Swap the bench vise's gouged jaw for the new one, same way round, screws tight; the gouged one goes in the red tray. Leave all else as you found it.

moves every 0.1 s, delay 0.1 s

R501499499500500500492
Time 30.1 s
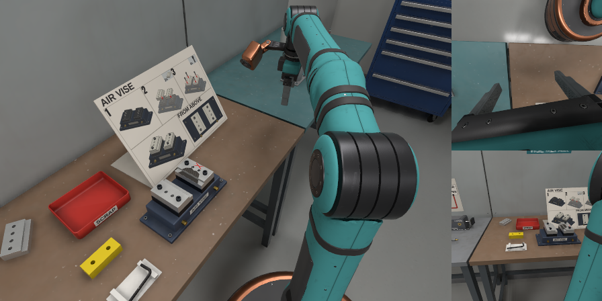C543 R553626451500600500465500406110

R493499491500513500500
R482500479500532500500
R471500468500550500492
R466500462501560500500
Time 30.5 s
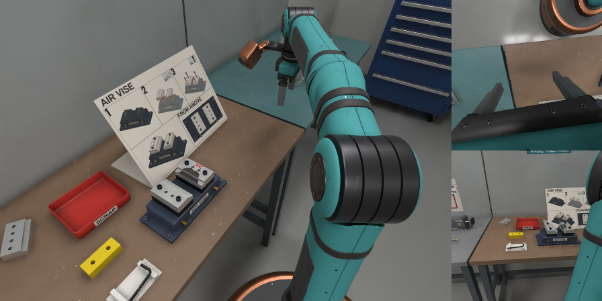C543 R550626448500600499448499415094

R465501461501563500493
R465501460501563500500
R464502459500563500490
R463501457500562500500
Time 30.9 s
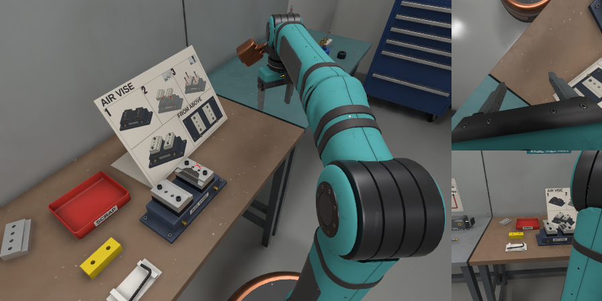C543 R538627435500600500405500470078

R461501456500561500490
R460501455501560500500
R460501455501559500490
R460501455500558500500
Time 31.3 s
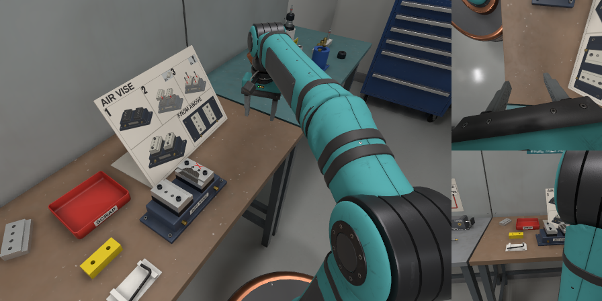C543 R525627421501600500408501539058

R460502455500558501500
R459502455500558501490
R459502455500558501500
R459502454500557500490
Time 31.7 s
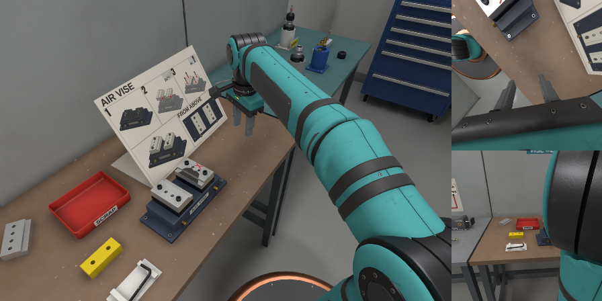C543 R512628406500600501452500588047

R458501453499556500500
R456502452499555501489
R456502452499554501500
R457503452499553501500
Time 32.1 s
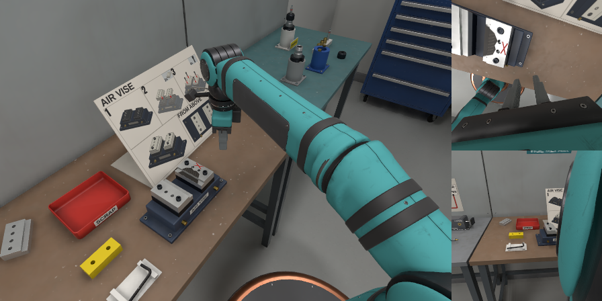C543 R498629391500600501515499599026

R464508460499543501500
R474516471499531501500
R485517484499517501500
R494512493499507501503
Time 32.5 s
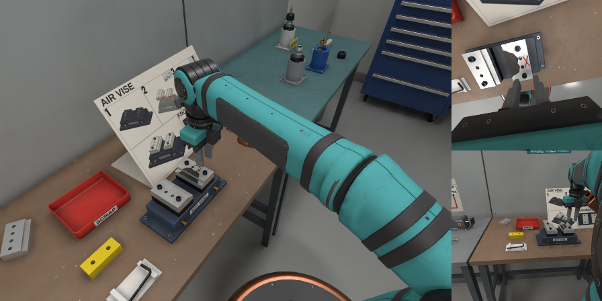C543 R486633379500600501559499581026

hold
R501501499500500500495
R501500499500500500500
hold
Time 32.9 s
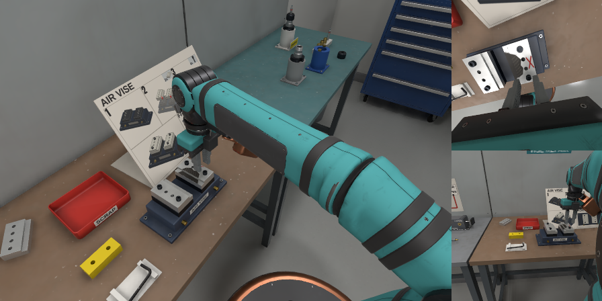C543 R485635378500600500562500579026

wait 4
R501498500
hold
hold
hold
R503507499500501500497
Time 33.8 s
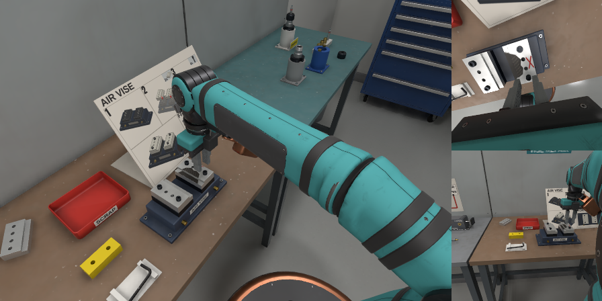C543 R485635378500600500562500579024

R505514499
R505518498
R505516499
R503511499
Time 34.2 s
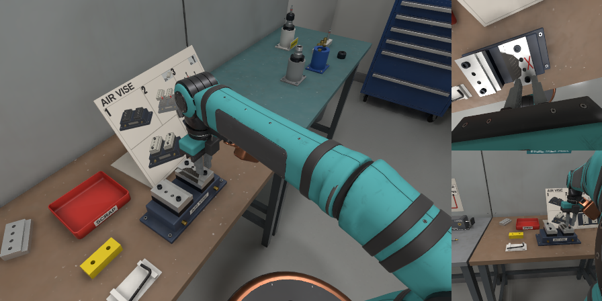C543 R486639378500600500562500578021

R503507499500501500479
hold
hold
R501501499500500500500
R501501499500496500500
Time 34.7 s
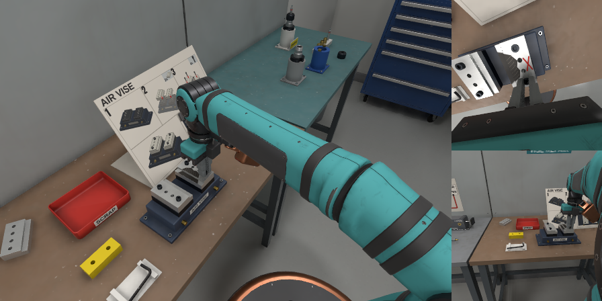C543 R487641378500600500563500578011

R501501499500477500500
R501501499500456500500
R501501499500438500500
R501501499500432499500
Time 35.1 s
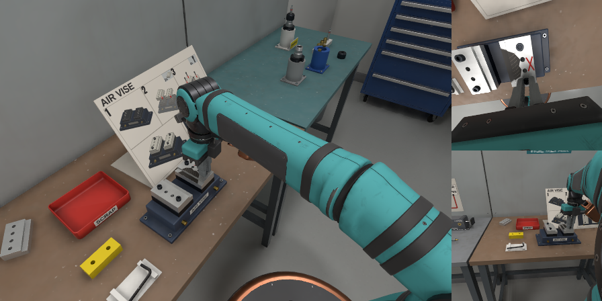C543 R487641378500600500553500585011

R501501499500430499500
R501501499500429500500
R501501499500429500500
R501501499500429500500
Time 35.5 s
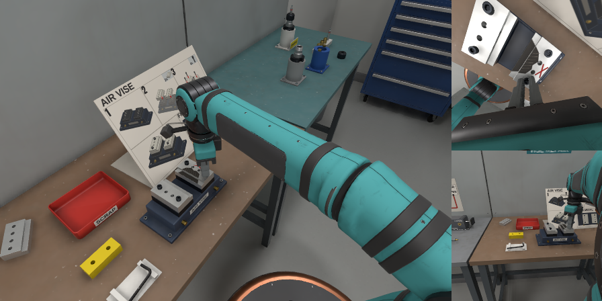C543 R487641378500600500470500595011

R501501499500429500500
R501501499500429501500
R501501499500429501500
R501501499500429501500
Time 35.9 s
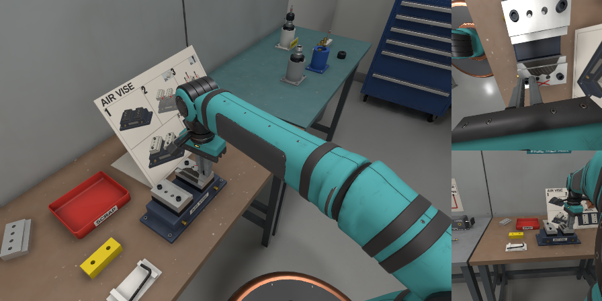C543 R487641378501600500410501543011

R501501499500429500500
R501501499500429500500
R501501499499429500500
R501501499499429500500
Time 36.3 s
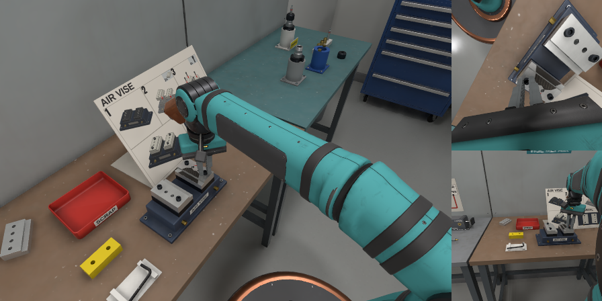C543 R487641378501600501407501464011

R501501499499429500500
R501501499499429500500
R501501499499429500500
R501501499499430500500
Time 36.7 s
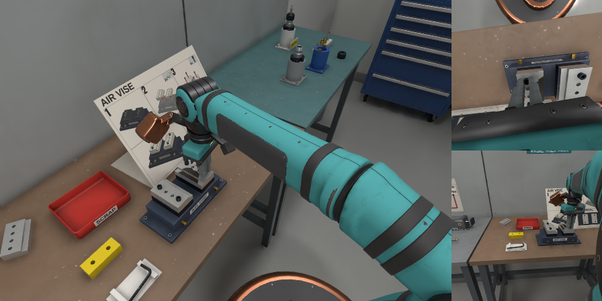C543 R487641378500600501462501408011

R501501499499430500500
R501501499499429499500
R501501499499429499500
R501501499499429499500
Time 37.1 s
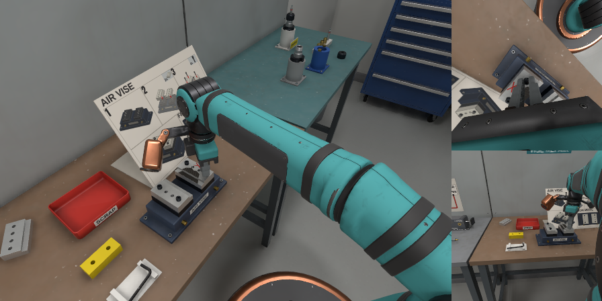C543 R487641378500600501540501408011

R501501499499429499500
R501501499499429499500
R501501499500429499500
R501501499500429499500
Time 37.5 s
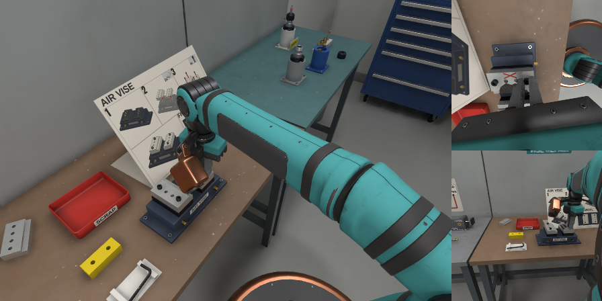C543 R487641378500600501590501457011

R501501499500439499500
R501501499500461499500
hold
hold
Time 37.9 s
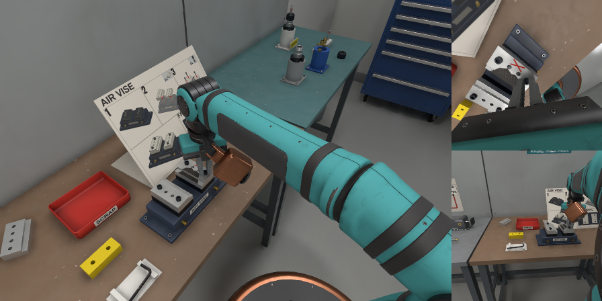C543 R487641378500600500594500535011

R501501499500498500500
hold
hold
hold
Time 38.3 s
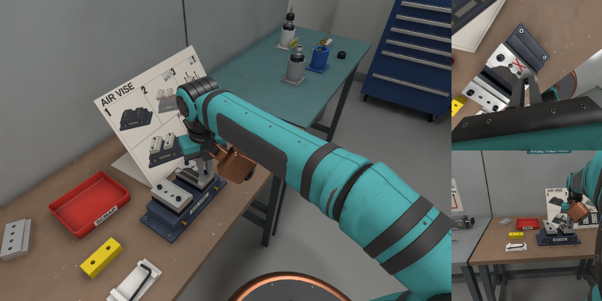C543 R487641378500600500592500540011

R501501499500523500514
R501501499500546500510
R501501499500564500500
R501499499500569500500
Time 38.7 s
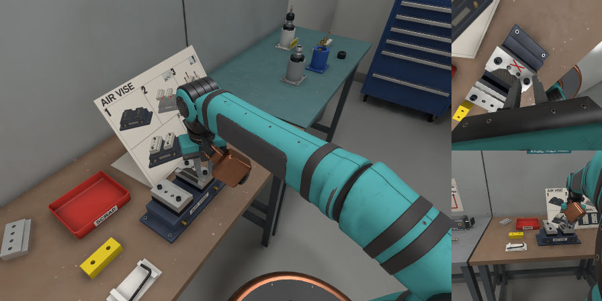C543 R487642377500600500598500521020

R501499499500570501500
R501499499500571501500
R501499500500571501500
R501499500500571501500
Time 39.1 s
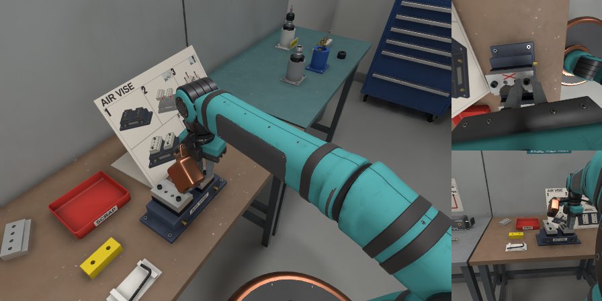C543 R487642377501600500583500444021

R501499500500571501500
R501499499501571501500
R501499499501571500500
R501499499501571500500
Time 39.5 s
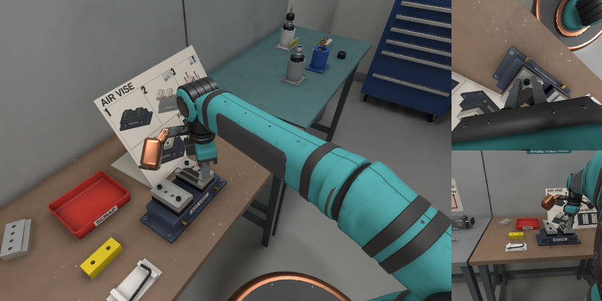C543 R487642378500600500516500401021

R501499499500570500500
R501499499500570501500
R501499499501570500500
R500499500501571500500
